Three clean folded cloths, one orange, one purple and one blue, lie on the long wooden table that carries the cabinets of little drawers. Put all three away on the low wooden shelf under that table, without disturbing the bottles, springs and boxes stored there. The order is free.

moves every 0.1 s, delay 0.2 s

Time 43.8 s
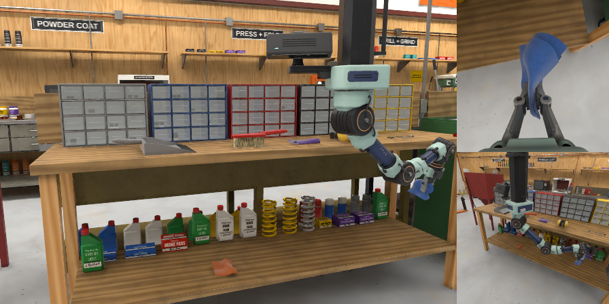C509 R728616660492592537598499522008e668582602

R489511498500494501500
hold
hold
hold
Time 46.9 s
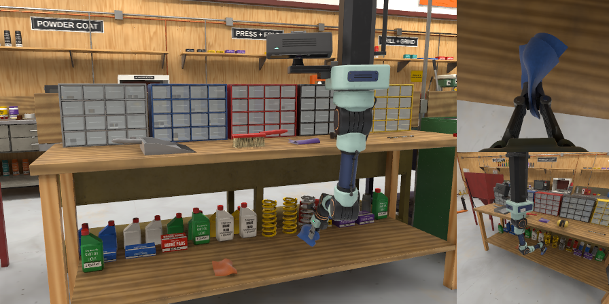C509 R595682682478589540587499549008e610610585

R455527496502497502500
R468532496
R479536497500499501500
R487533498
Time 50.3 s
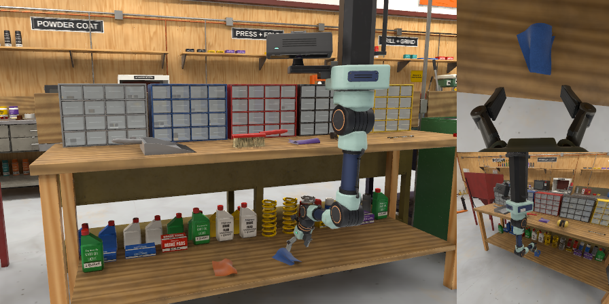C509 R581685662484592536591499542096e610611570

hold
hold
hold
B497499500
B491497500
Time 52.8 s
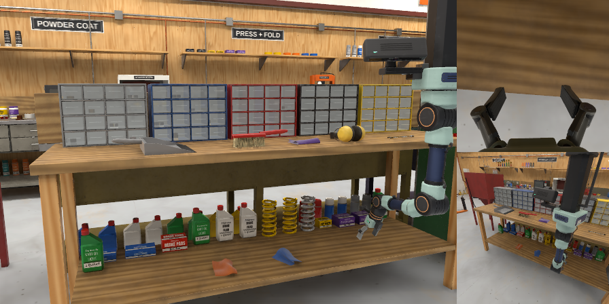C509 R685685696484592535591500542096e716611605

B442479500
B446481500
B450482500
B456484500
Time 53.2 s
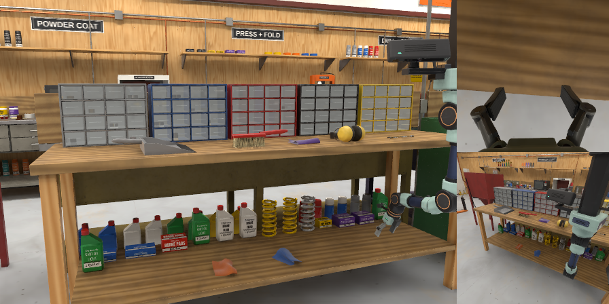C509 R710685705484592535591500542096e742611614

B461486500
B468489500
B474491500
B481493500
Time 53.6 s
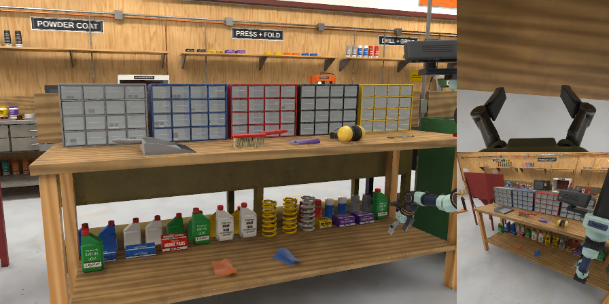C509 R729685711484592535591500542096e758611619

B487495500
B493497500
hold
hold
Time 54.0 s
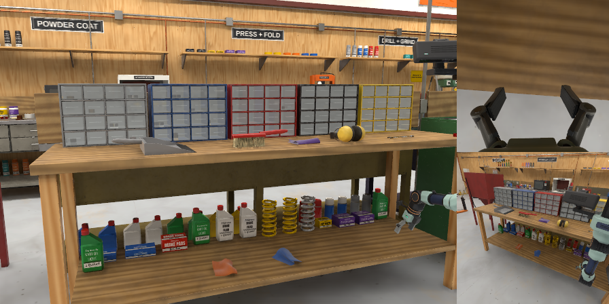C509 R736685713484592535591500542096e765611621

hold
hold
R484497501499499500500
R465494502498497500500
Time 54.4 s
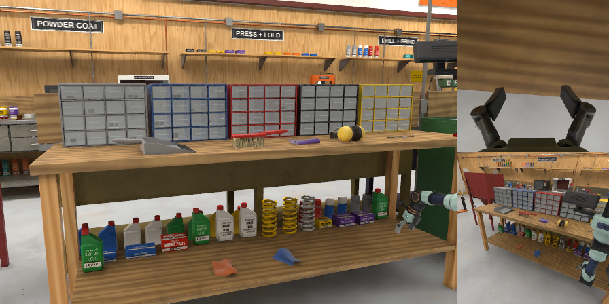C509 R736685713484592535591500542096e765611621

R447491501497496500500
R439488497497495499500
R434485491497495499500
R433483487498496499500
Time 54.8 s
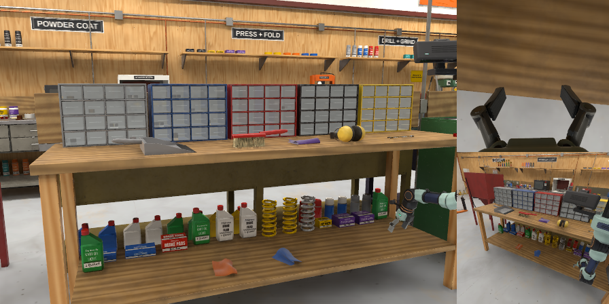C509 R720682714483593532589500546096e761611628

R436481482498496500500
R438481477498496500500
R439481472498497500500
R438480468499497500500
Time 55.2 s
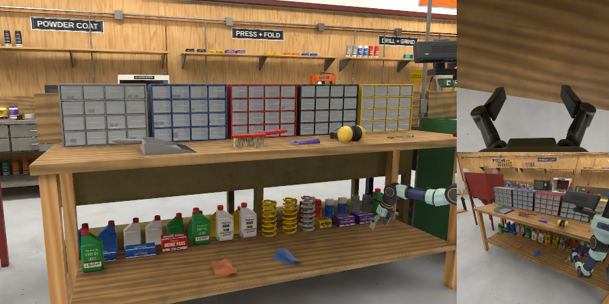C509 R693675708484594529586499551096e752609635

R441479465
R446480462499498500500
R449480459500498500500
R449479457500498500500
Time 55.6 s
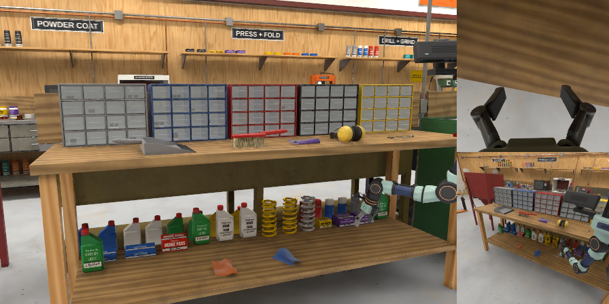C509 R668666694483595528585499553096e740607636

R453478453500498501500
R458478451500498501500
R461478449500498501500
R460476448501498501500
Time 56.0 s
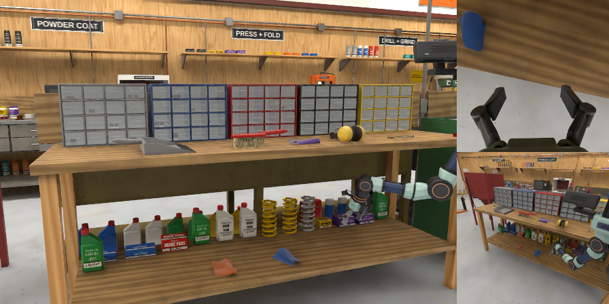C509 R646656673483594529583498556096e729603633

R462473450501497501500
R465469451500496502500
R466466452500496502500
R464465455500495502500
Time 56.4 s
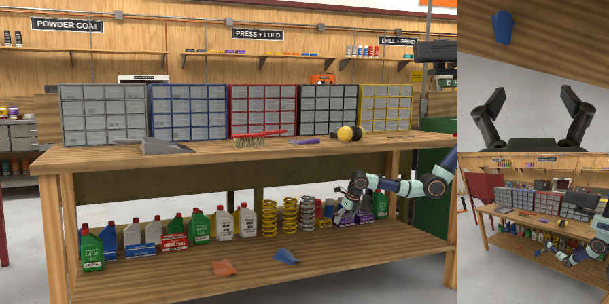C509 R631647653480593530581498558096e717597626

R463460459500493501500
R463454463500492501500
R464448466500491501500
R466446471500490501500
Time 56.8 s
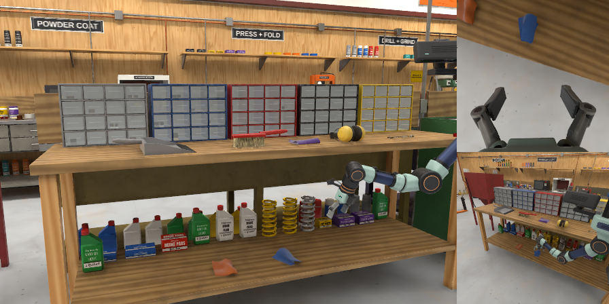C509 R616630635476593529576499565096e704587619

R469444478500490501500
R471442484501490501500
R473439487501490502500
R476437488501492502500
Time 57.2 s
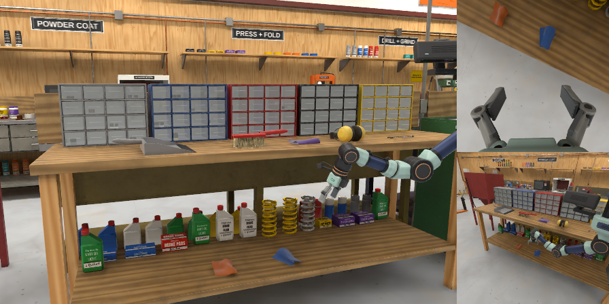C509 R602607624471592526566500575096e691572615

R479434488501493502500
R482431490501495502500
R488431496502497502500
R493433504502499503500
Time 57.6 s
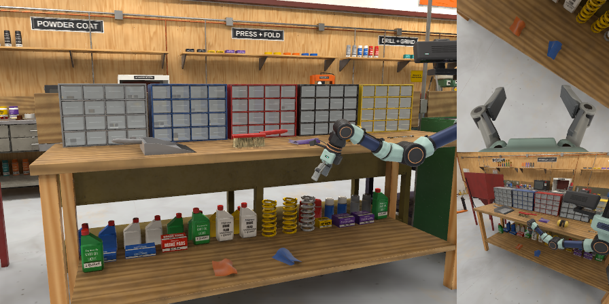C509 R592580618465591524557500582096e682553612

R496433512502501503500
R497438521501504503500
R500442533501507503500
R504452544501509504500
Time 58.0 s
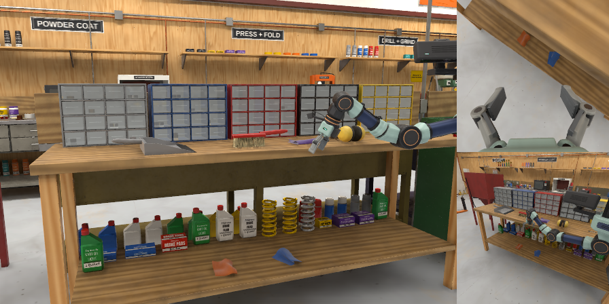C509 R589551621462589526557500582096e677536613

R506462556500511504500
R506471563499512503500
R507477566500513503500
R509482568500513503500
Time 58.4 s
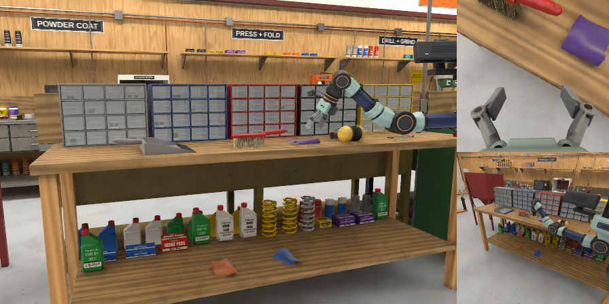C509 R591532641461587531567504574096e676525624

R511494562500512502500
R513505558499512500500
R512524542499509497500
R510537525499505494500
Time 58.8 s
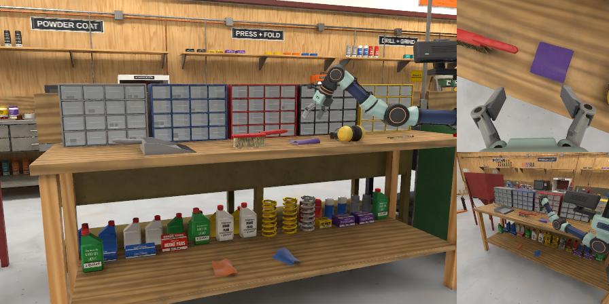C509 R596528671466586538581506558096e677522638

R508539514499503494500
R505529508500502495500
R502517504500501497500
hold
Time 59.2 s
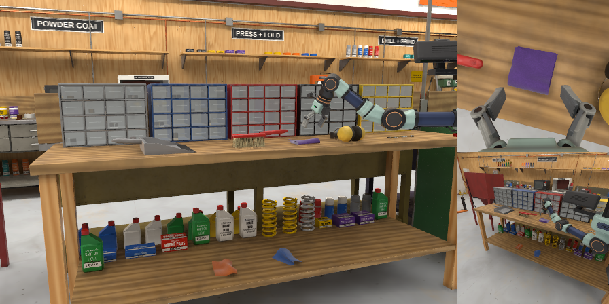C509 R599541679474589538584502554096e678529642

hold
hold
R494511506498501501500
R489522511497502502500
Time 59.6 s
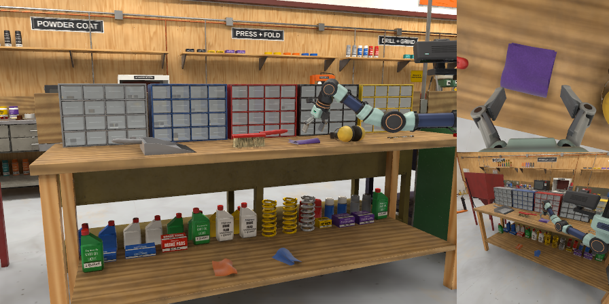C509 R599543679476589538584500554096e678529642

R491526511497502502500
R495523506498501502500
R497518502
R499514500
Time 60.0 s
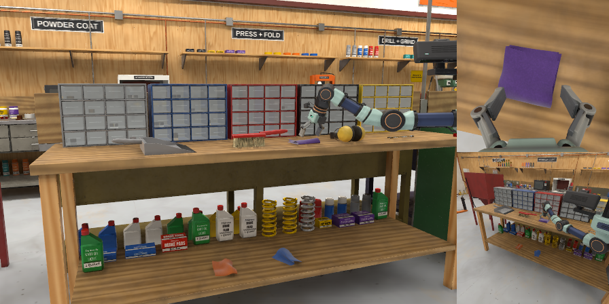C509 R596552683475590536586503551096e679530644

R500510499
R500508500
R499505500
R500504500
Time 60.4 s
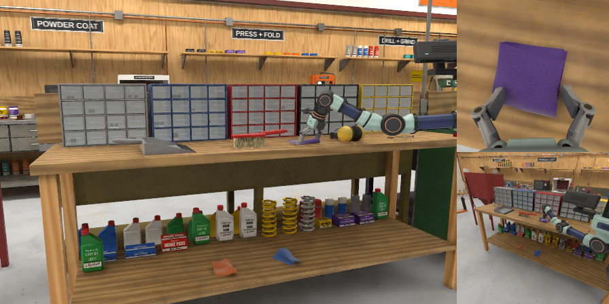C509 R596557683474590535586505551096e679534644

R500504500500500500500
hold
R500504500500500500495
R500503499
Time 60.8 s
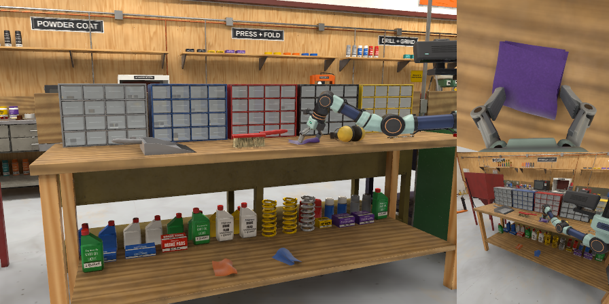C509 R595557683474590536586505551096e679534644

R499503499500500500488
R498503499
R498503499499500500490
R499503499499500501490
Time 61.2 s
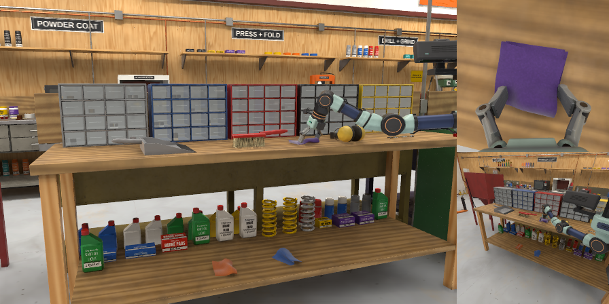C509 R595556683474590536586504551086e679532644

R498504499499500501490
R498504499499499501490
R498503498499499501490
R498503498499500501490
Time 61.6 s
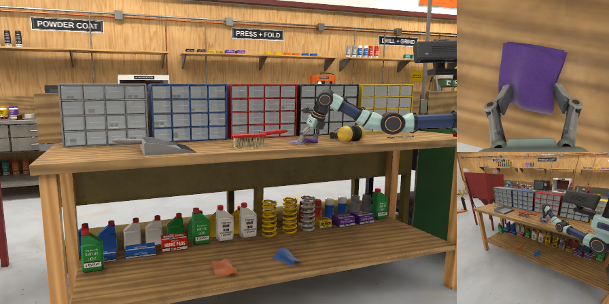C509 R595555683474590535586505551072e679531644

R498504499499500501490
R498504499499500502490
R499503499499500502490
R498503499499500502490
